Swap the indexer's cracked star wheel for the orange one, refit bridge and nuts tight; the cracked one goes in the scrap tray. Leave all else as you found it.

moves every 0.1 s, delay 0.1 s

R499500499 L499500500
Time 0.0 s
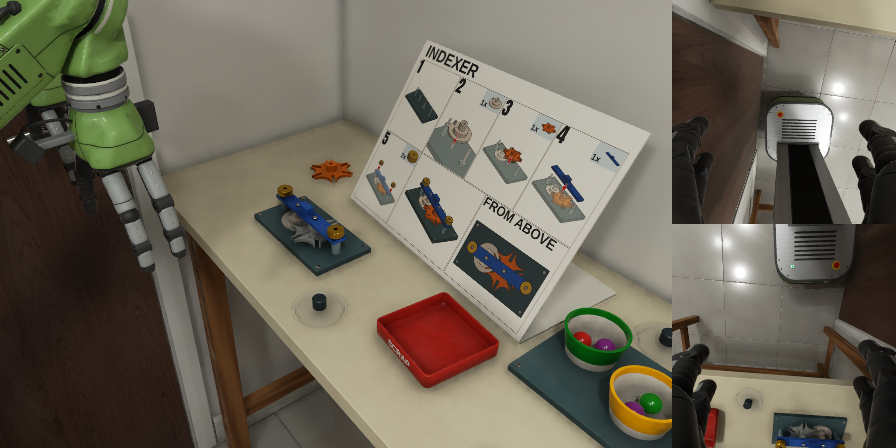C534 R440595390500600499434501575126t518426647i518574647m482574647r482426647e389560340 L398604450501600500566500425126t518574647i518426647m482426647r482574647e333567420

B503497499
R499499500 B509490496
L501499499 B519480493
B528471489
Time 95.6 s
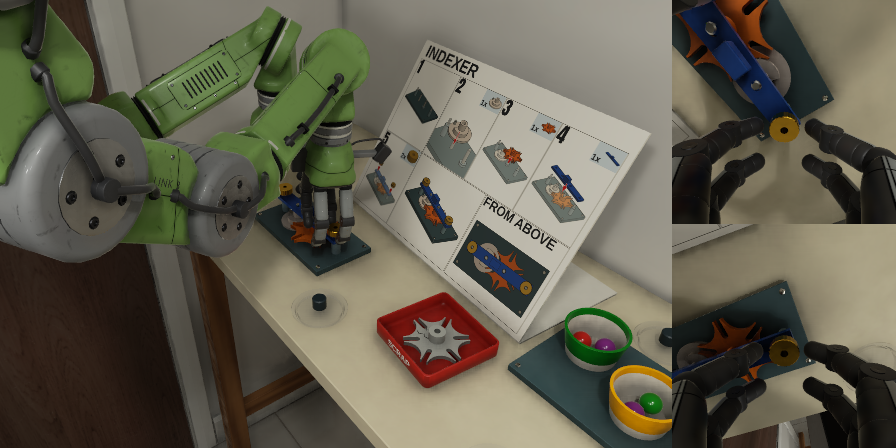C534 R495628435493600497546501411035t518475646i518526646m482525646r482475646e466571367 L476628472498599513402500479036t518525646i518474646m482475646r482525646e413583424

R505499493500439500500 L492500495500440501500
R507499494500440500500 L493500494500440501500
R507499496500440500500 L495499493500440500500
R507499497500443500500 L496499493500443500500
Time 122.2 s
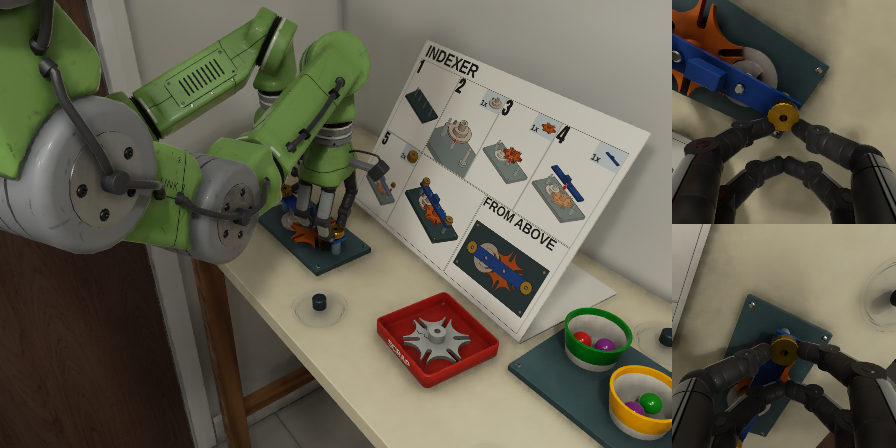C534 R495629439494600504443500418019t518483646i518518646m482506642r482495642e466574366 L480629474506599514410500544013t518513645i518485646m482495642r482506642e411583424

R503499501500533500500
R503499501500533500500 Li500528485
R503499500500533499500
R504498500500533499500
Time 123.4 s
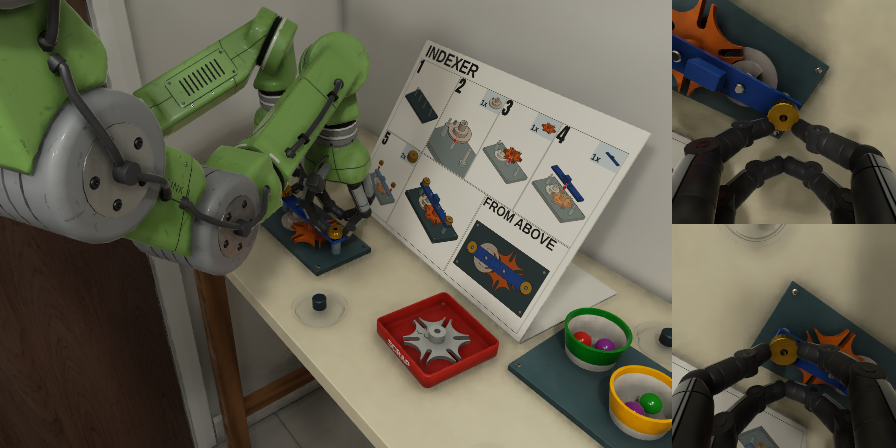C534 R500629440503600507409500540019t518483646i518518646m482506642r482495642e466576366 L480629474506599514410500544013t518513645i518485646m482495642r482506642e411583424

hold
hold
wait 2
R498498498
R498498497
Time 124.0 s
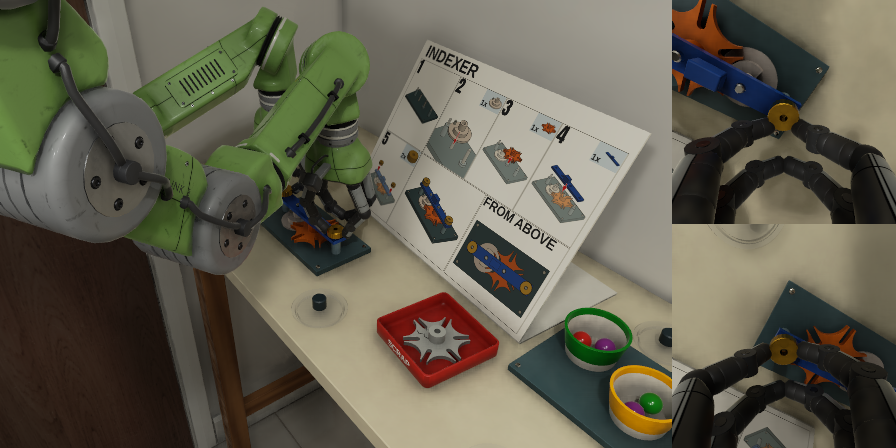C534 R500629440503600506409500541019t518483646i518518646m482506642r482495642e466576366 L480629474506599514410500544013t518513645i518485646m482495642r482506642e411583424

hold
hold
R499498497500506500500
R499498497500513500500
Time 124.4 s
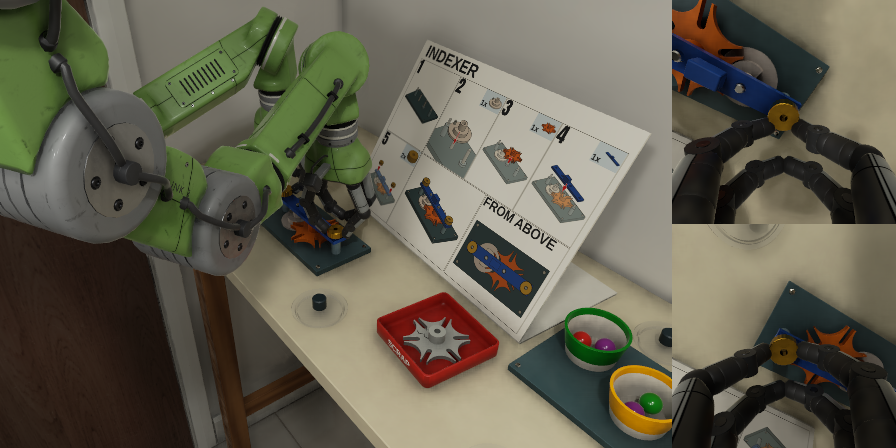C534 R501629440503600506410500544019t518483646i518518646m482506642r482495642e465577366 L480629474506599514410500544013t518513645i518485646m482495642r482506642e411583424

R500498496500522500500
R501498495500529500500t501521491i499470486
R501499495500532500500i499470486
R501499495500533500500i499470486
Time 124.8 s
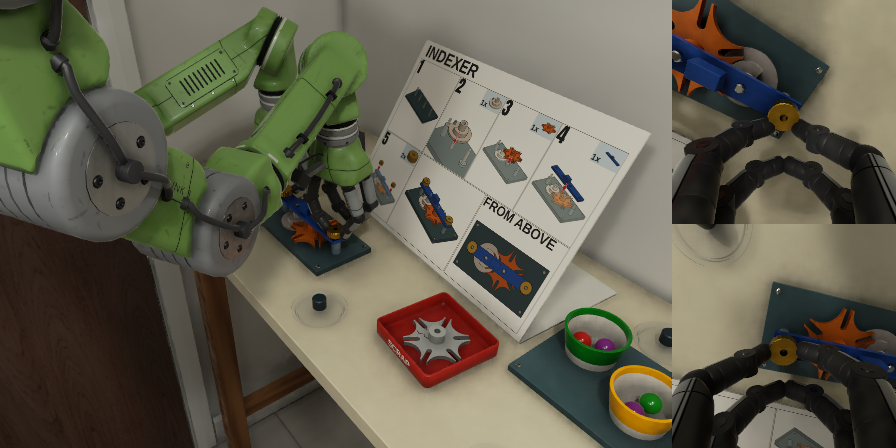C534 R502629439506600504437501578019t518482646i518518646m482506642r482495642e465577366 L480629474506599514410500544013t518513645i518485646m482495642r482506642e411583424

R501499494500534500500i499471486
R500499493500534500500i499471486
R500499493500534500500t500522490i499471486
R500499493500534500500i499471486
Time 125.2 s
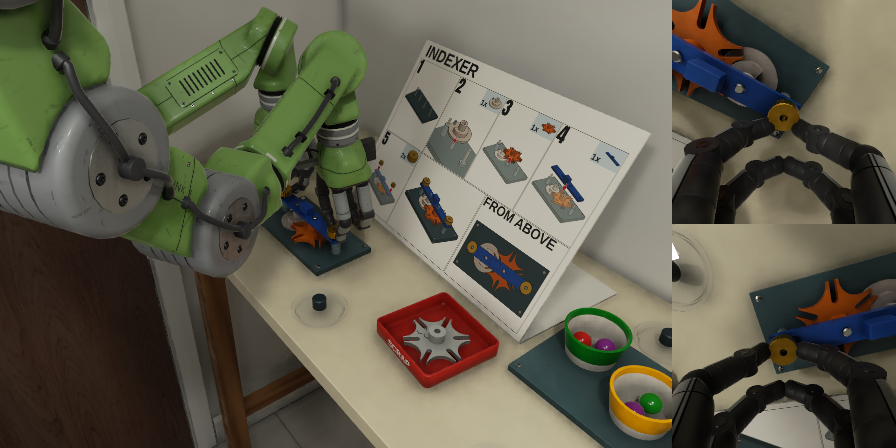C534 R502629437507600501475501597019t518482646i518518646m482506642r482495642e465577366 L480629474506599514410500544013t518513645i518485646m482495642r482506642e411583424

R499498493500534500500i499471486
R497499493500532500500i499471486
R496499495500525500500i499471486
R496499496500517500500i499471486
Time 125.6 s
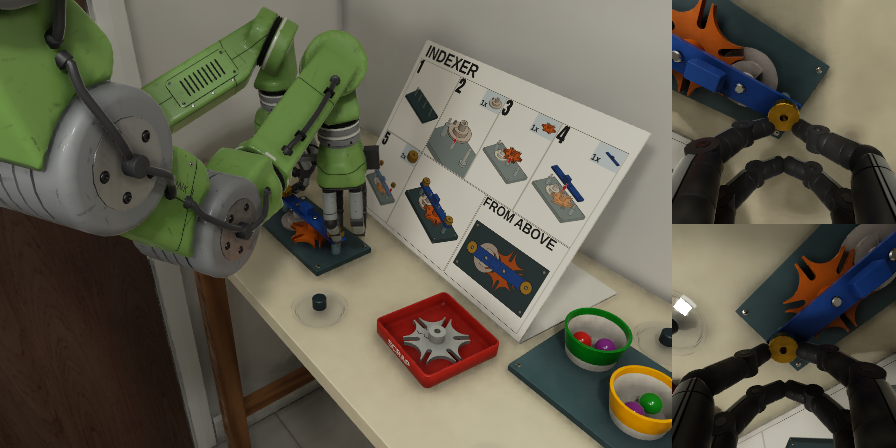C534 R503629435507600498521501598019t517483646i518517646m482506642r482495642e465577367 L480629474506599514410500544013t518513645i518485646m482495642r482506642e411583424

R496499497500512500500i498471486
R497499497500511500500i498471486
R498499497500511500500i498471486
R498499497501513500500i498471486
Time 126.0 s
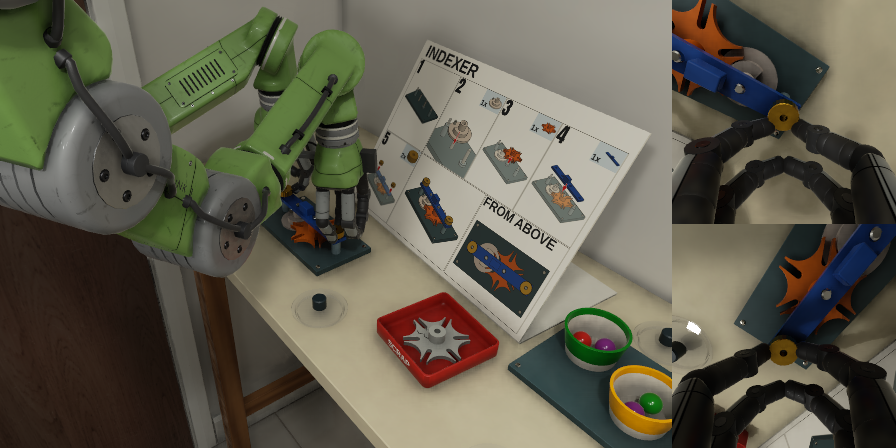C534 R502629435507600496534501594019t517483646i518517646m482506642r482495642e465577367 L480629474506599514410500544013t518513645i518485646m482495642r482506642e411583424

R497499496501521500500i498471486
R500499499500496500500i498471486 L499499498500500500500
Ri498471486
R500499499i498471486
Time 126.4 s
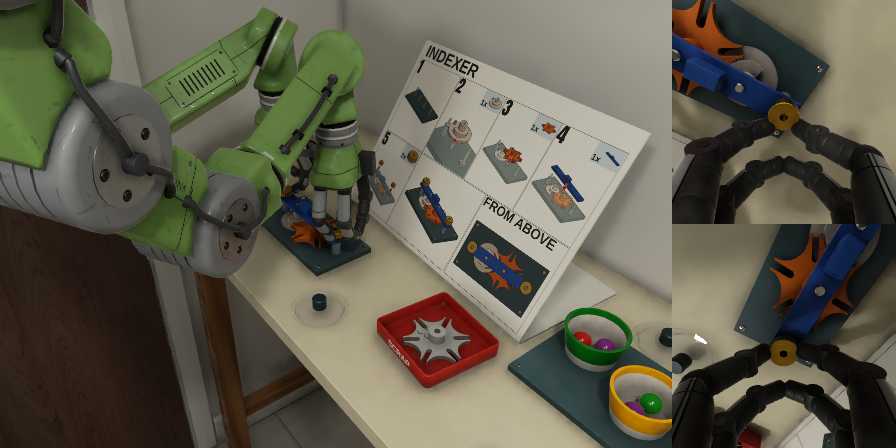C534 R502629435507600497535501594019t518483646i518518646m482506642r482495642e465577367 L480629474507599514410500544012t518512645i518485645m482495642r482506642e411583424

Rt501522490i498471486
Ri498471486
R499499498500505500500i498471486 L499499496500504500500
R497498496500516500500i498471486 L499500492499516501500
R497498495500521500500i498471486 L498500490498521501500i500527486
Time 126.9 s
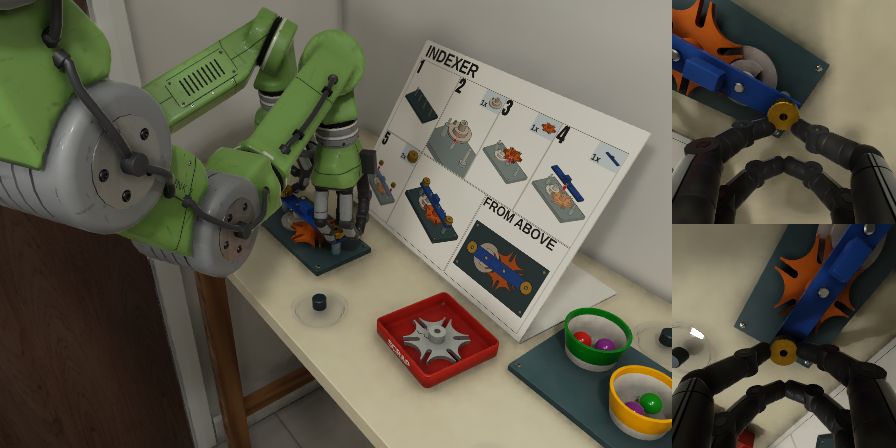C534 R502629434507600496540501591019t518483646i518518646m482506642r482495642e466577367 L480629474507599514413499549012t518513645i518485645m482495642r482506642e411583424

R497498496501514500500i498471486 L497501491498514501500
Ri498471486
Ri498471486
Ri498471486
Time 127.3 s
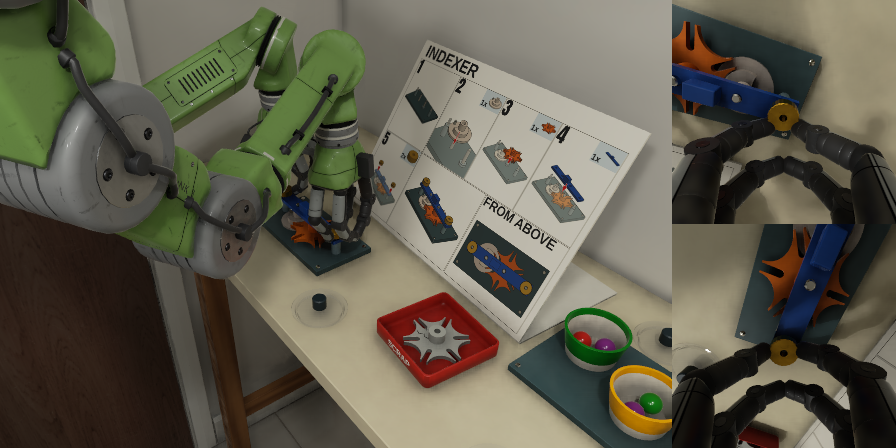C534 R501629434506600496555500584019t518483646i518518646m482506642r482495642e465578366 L481629473509599512422500563012t518513645i518485646m482495642r482506642e411583424

Ri498471486
Ri498471486
Ri498471486
Ri498471486
Ri498471486 Lt500489495i500518493m500511495r500489495
Ri498471486 L494500492t500498499i500503499m500502499r500498499
Ri498471486 L493500491498498501500t500501500i500499500m500499500r500501500
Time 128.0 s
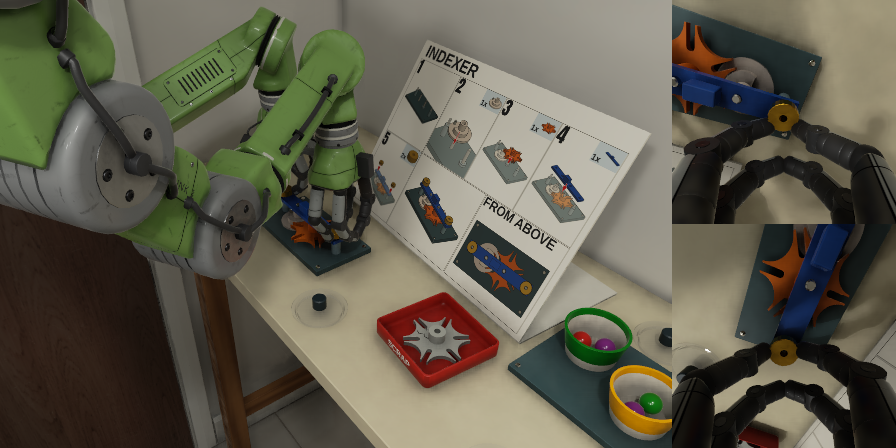C534 R501629434506600496555500584019t518483646i518518646m482506642r482495642e465578366 L481629473509599512422500563015t517514645i518483646m482495642r482506643e411583424

Ri498470486 L494500492498497501500t501501500m500499500r500501500
Ri498470485 L495500494499490501500t501500499i500501499m500498500r500502500
Ri498470485 L495500498500476500500t501500499i500501499m500498500r500502500
Rt501520491i498469485 L495500500500464500500t500506499i500495499m500489501r500511501
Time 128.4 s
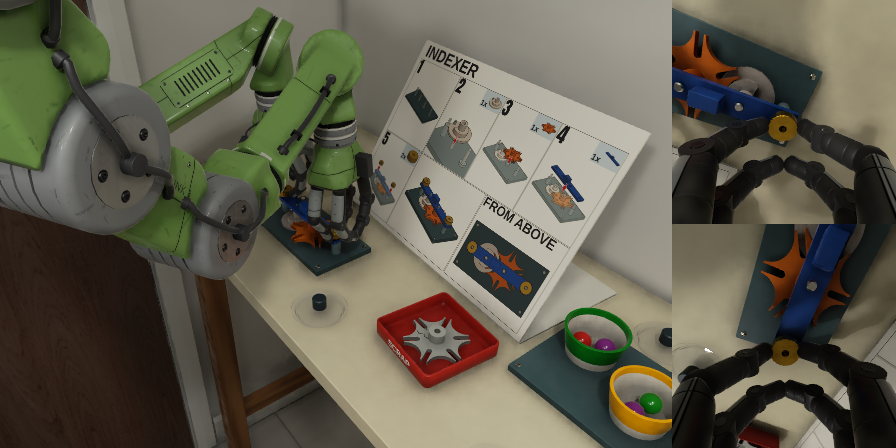C534 R501629434506600496555500584019t518484646i518519647m482506642r482495642e465578367 L479629471506599511412500548023t518518646i518479646m482492643r482509643e410583423

Ri498469485 L495500501500459500500t500508500i500493500m500486503r500514503
Ri498469485 L495500501500465500500t500508501i500493500m500486503r500513503
Ri498469485 L497499500500481500500t500503501r500508503
Ri498469484 Li500499500m500495501r500505501
